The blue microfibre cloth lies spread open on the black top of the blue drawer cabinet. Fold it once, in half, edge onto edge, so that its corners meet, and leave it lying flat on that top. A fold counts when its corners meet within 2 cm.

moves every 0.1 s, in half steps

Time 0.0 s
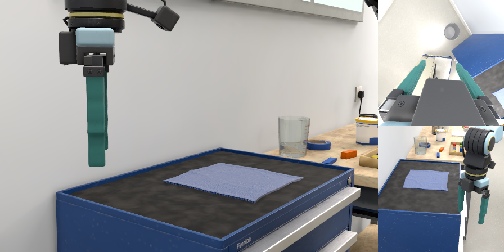C509 R472530398500600500488500599080e556455428

R502498501
R507500516500502500500
R519504536500504500500
R532506561500508500500
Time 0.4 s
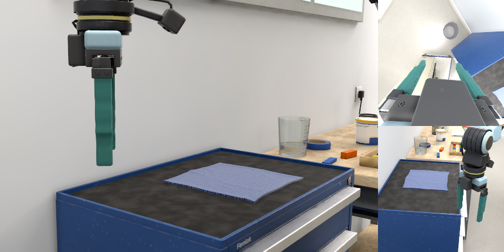C509 R474531402500600500489500599080e558453430

R544508582500510500500
R549508593500510500500
R550510596500510500500
R550510596500512500500
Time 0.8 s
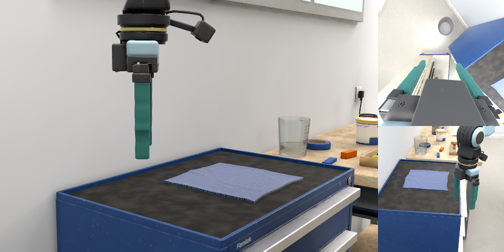C509 R485533423500600500498500600080e570448436

R549510593500512500500
R549510593500512500500
R550512596501512498500
R550510596501512498500
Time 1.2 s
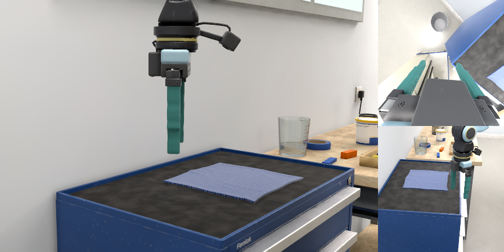C509 R496536444500600500507500600080e580444440

R549510593500512500492
R549512593502514501500
R550512596500514500488
R550512596501512498500
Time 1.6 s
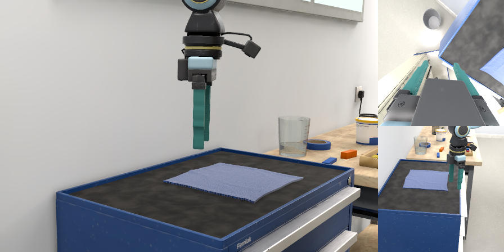C509 R506539464500600499517501599066e587443443

R550512594501512498493
R549512593500514500500
R548512595502514501494
R548512595503512499500
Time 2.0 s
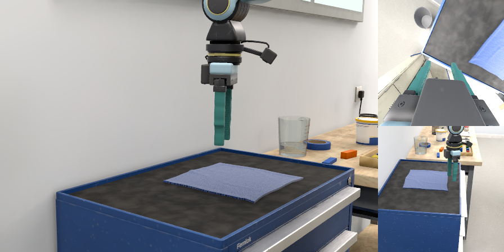C509 R515541482500600500525500597053e590443445

R549514593501512498494
R549514593500514500500
R550514594500516500493
R550512594502514501500
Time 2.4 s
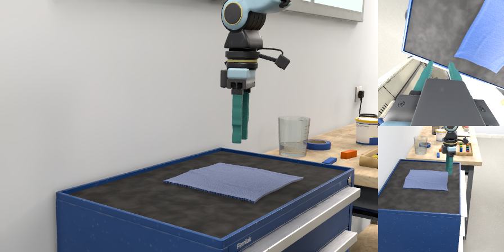C509 R526545503500600499535501594040e588443450

R548514595503514499493
R548514595501514498500
R549516593500514500493
R549514593502516501500
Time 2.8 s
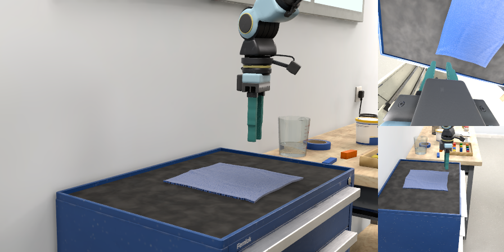C509 R537548523500600499545501589026e584445458

R549514593502516501500
R549516593500516500500
R549516593501516498500
R545514584503514499500
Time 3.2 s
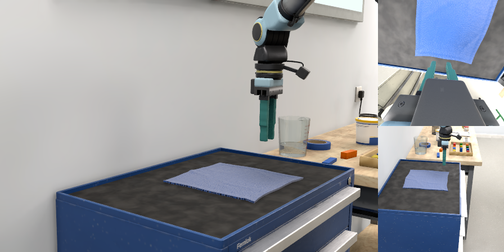C509 R548552546500600500556500583026e579450469

R536510568502512501497
R524506543500508500500
R511502517
hold
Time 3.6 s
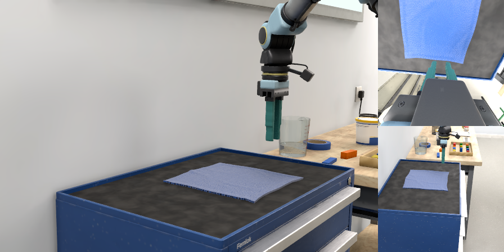C509 R552553554500600499560501580023e577453476

hold
hold
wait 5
R518510512
R538524526
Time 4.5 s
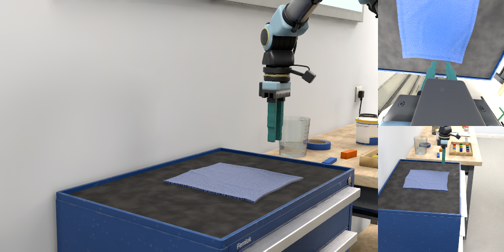C509 R554554555500600500560500580023e577453476

R555540537
R563552544
R563562547502502501500
R559564542
